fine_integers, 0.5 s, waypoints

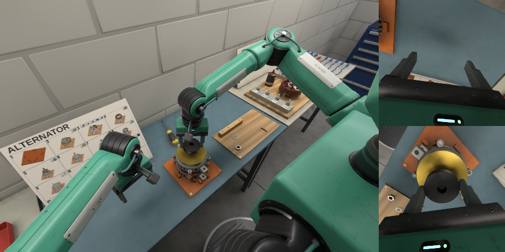R 459 106 159, 0 0 -100, 55 84 -1, 67. L 425 351 145, 0 1 -100, -24 97 1, 96. Base. Camera 112 369 700, 57 -41 -71, -58 -82 1
45934,10640,15922,-8956,-30091,89,6694,42523,35088,14470,3733,-31182,-118,9618,0,0,0

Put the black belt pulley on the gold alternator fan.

45825,10625,12961,-8954,-30119,-141,5681,42525,35119,14455,3669,-31212,-88,9618,0,-2,4
